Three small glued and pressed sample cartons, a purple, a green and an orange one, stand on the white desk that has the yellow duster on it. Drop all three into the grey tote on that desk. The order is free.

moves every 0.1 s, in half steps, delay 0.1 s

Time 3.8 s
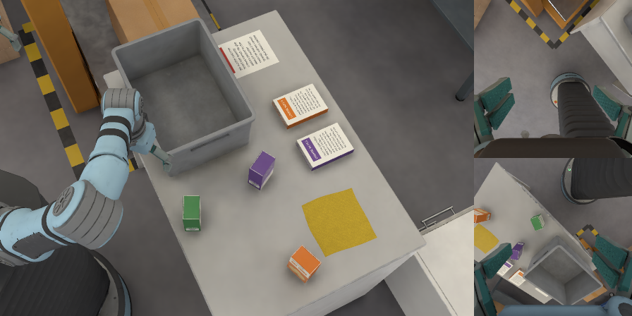C566 R451775374500600500405500532120e446700316 L339815479500600500595500468120e320776425

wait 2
R503506499500496500500
R508516497502488501500
R513526495502480501500
R520538496504474502500
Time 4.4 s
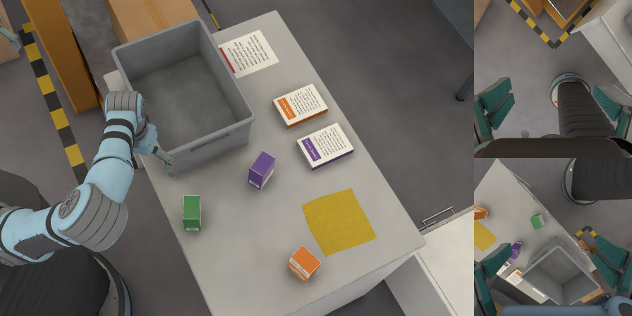C566 R452778373499600501403499525120e449704315 L339816479500600500595500468120e320776425

R521548499506468501500
R522558501508460502500
R521568503510454498500
R520578509513448495500
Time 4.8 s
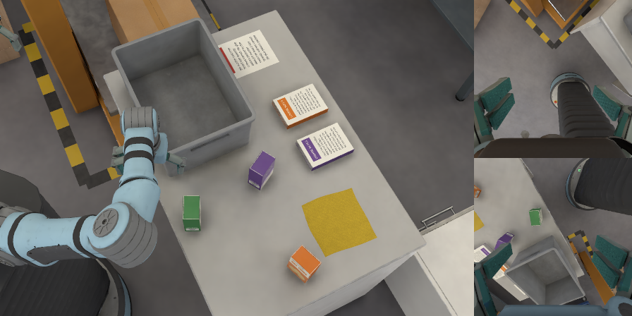C566 R456788373497600505400497501120e457714312 L339815479500600500595500468120e320776425

R520584514517442492500
R524588520518436484500
R533590524521432474500
R544590529519430465500e515652487 Le500500500
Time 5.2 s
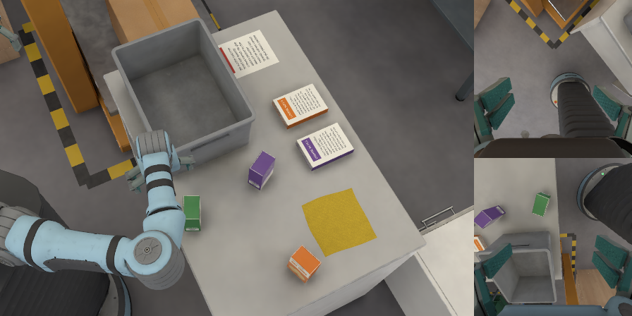C566 R461806377499599516409506459120e468738308 L339815479500600500595500468120e320776425

R551590533515432454500e496644494
R554588527507436446500
R545578526502444444500
R537574520496452443500
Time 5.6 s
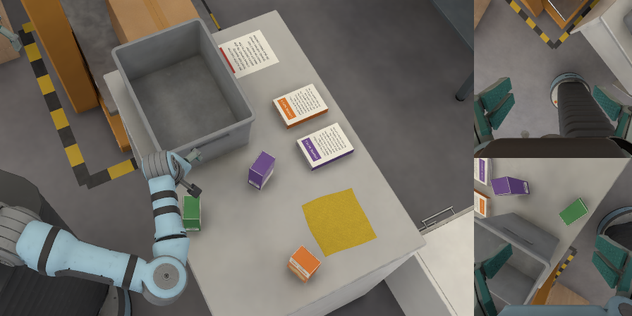C566 R473827384520593530451536420120e466778307 L339816479500600500595500468120e320776425

R525566512488462446500
R513560501482470450500
R501554494477476454500
R492546485472484461500
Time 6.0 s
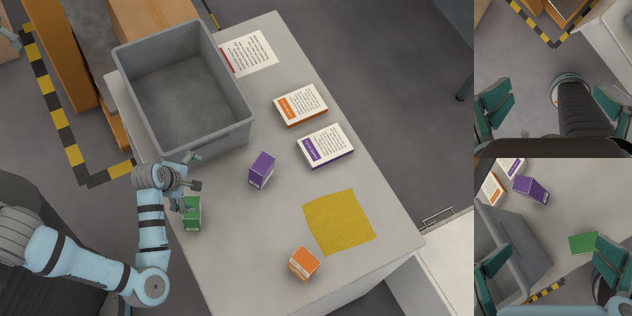C566 R477839385541586529484538409120e455800309 L339816479500600500595500468120e320776425

R483540479469488468500
R476532476467492476500
R471526473467496480500
R468522474469498486500
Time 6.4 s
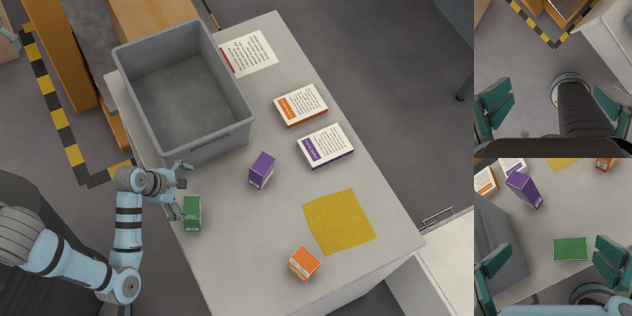C566 R472848380558581513500517401120e432820316 L339816479500600500595500468120e320776425

R472516476474498490500
R476510480478500494500
R484506486486500498500
R492504494492500498500
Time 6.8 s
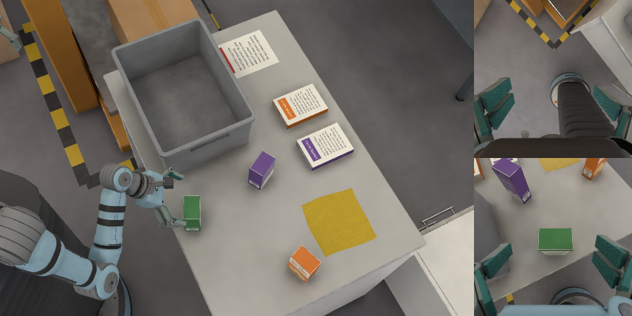C566 R467850377561579503502502400120e423825319 L339816479500600500595500468120e320776425

hold
hold
hold
R507512499500502500493
R515528500500500500490
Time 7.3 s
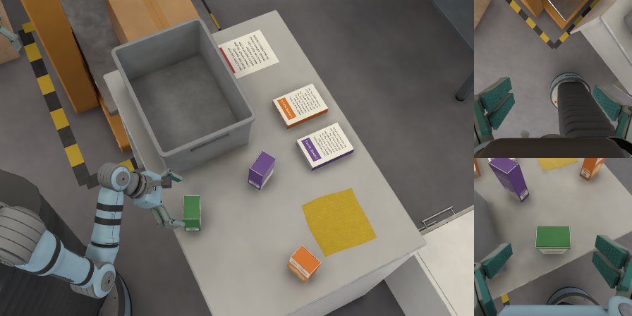C566 R467850376562579501502500400120e420825320 L339816479500600500595500468120e320776425

R526546501500500500500
R531556499
R529554498
R521544499
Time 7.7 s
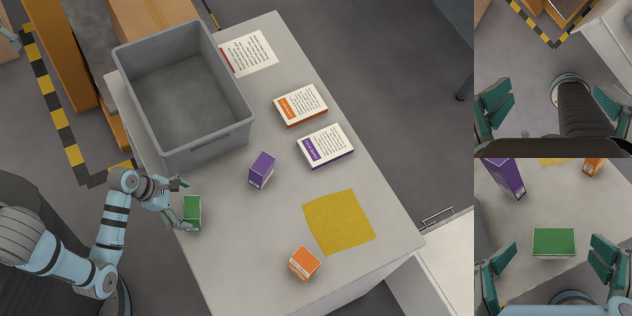C566 R473861376562579500501500400110e423825319 L339816479500600500595500468120e320776425

R513532500
R507520499
R503508499
hold
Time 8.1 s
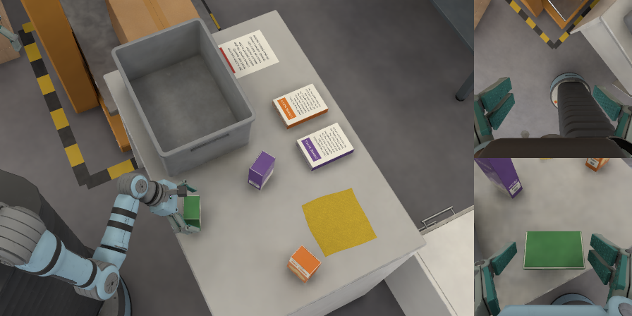C566 R475867376562579500501500400110e423824318 L339816479500600500595500468120e320776425

hold
R500500500500500500460
R500500500500500500460
R500500500500500500460
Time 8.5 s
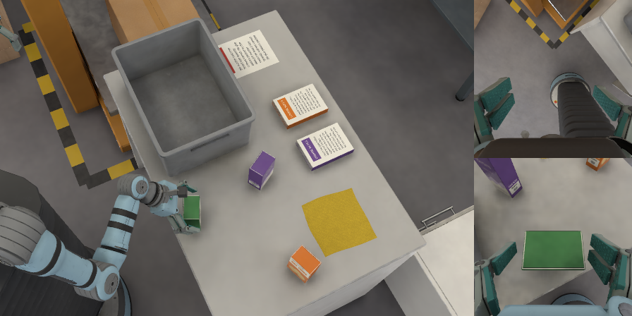C566 R476867376562579501501500400108e423824318 L339816479500600500595500468120e320776425

R500500500500500500470
hold
hold
R500498500
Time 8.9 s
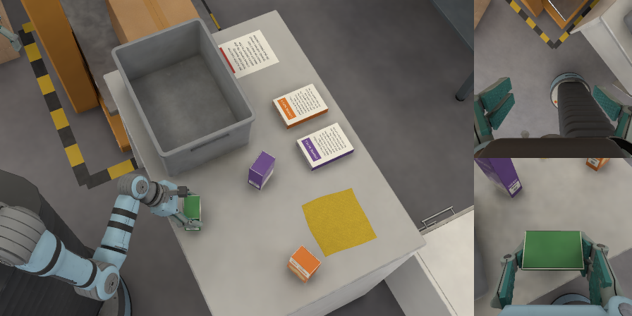C566 R476867376562579501501500400069e423824318 L339816479500600500595500468120e320776425

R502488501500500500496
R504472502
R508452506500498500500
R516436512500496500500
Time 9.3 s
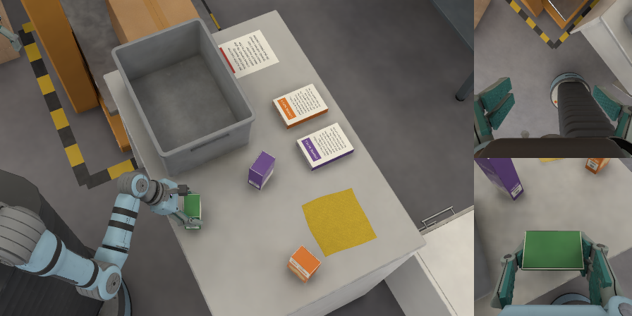C566 R476863377561579501502500400069e424824318 L339816479500600500595500468120e320776425

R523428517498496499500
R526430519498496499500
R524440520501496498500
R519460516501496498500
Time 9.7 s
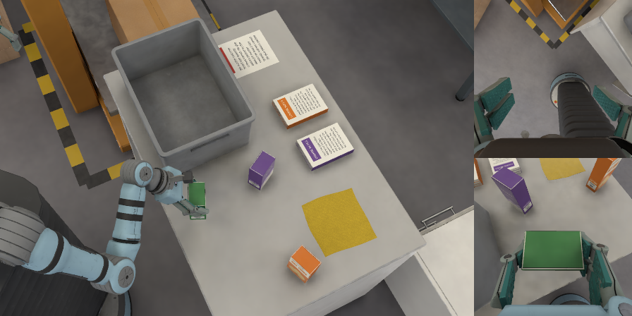C566 R480849380561579503505500400069e433820321 L339816479500600500595500468120e320776425

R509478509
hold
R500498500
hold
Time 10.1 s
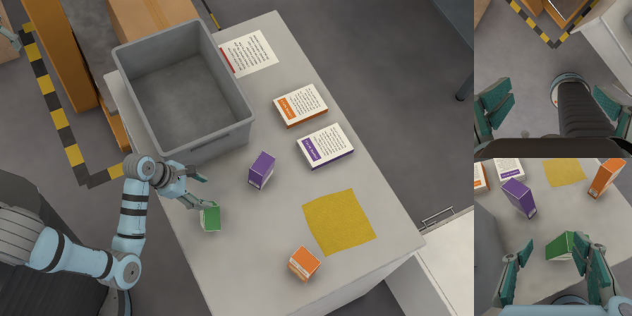C566 R482845382562579504506500400065e436818323 L339816479500600500595500468120e320776425

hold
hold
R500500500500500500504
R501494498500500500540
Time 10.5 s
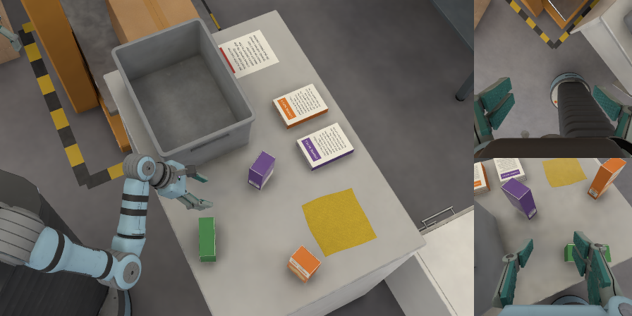C566 R482845382562578504506500400065e436818323 L339816479500600500595500468120e320776425

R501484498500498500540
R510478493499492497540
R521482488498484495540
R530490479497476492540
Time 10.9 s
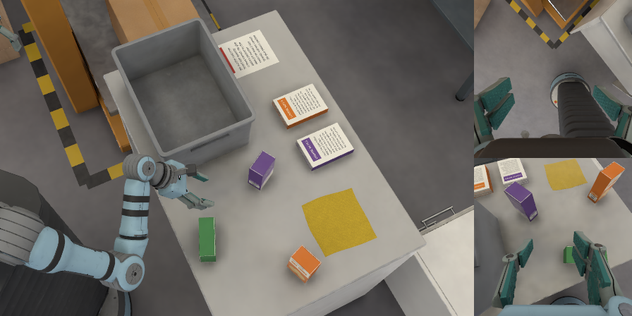C566 R484842381563578506510500401066e438817322 L339816479500600500595500468120e320776425

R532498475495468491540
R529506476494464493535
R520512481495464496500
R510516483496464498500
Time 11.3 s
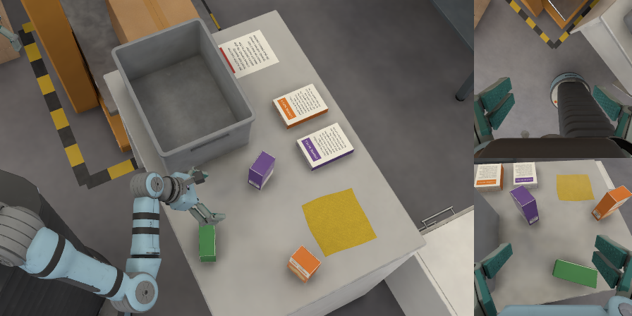C566 R490842376564574518532495406120e448807308 L339815479500600500595500468120e320776425

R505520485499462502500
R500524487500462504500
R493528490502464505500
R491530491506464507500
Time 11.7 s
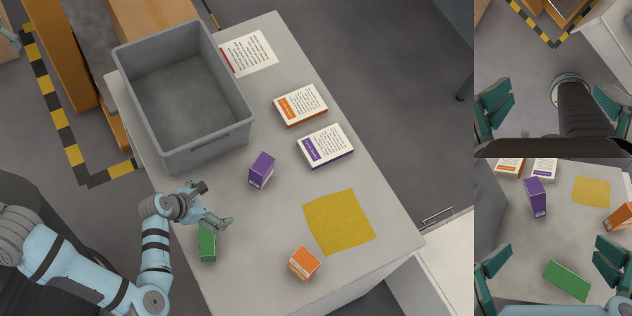C566 R491847373557575534557494418120e457790296 L339816479500600500595500468120e320776425

R492530494510464507500
R495528496514466504500
R498526495515466500500
R502522492514466498500
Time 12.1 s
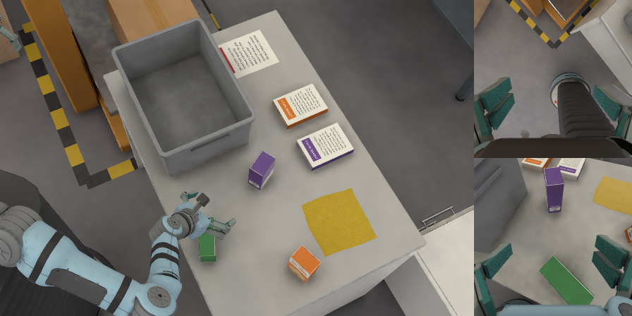C566 R490853372544572553576502435120e461777293 L339816479500600500595500468120e320776425

R501522489513466495500
R499522488510466493500
R495522487505466494500
R492524489499468493500
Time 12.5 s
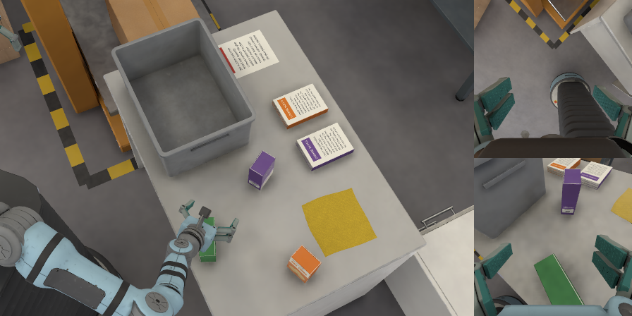C566 R489858371530566569590504457120e460777290 L339816479500600500595500468120e320776425

R488522492492468494500
R487518499487468494500
R488512501481468498500e509500513
R490508502476472500500
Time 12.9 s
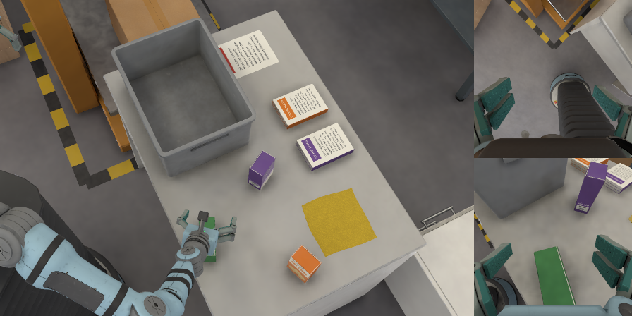C566 R487862369516569571598498480120e459780290 L339816479500600500595500468120e321776425

R499500493470474499500
R500496491471478502500
R498486490470480504500
R498486486470482504500
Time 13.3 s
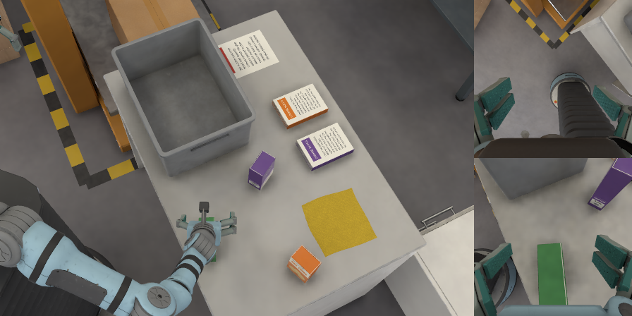C566 R486862369504582557600497498120e461778294 L339816479500600500595500468120e320776425

R496488485475486502500
R495492487481490502500
R495500487488492503500
R496502489492496503500
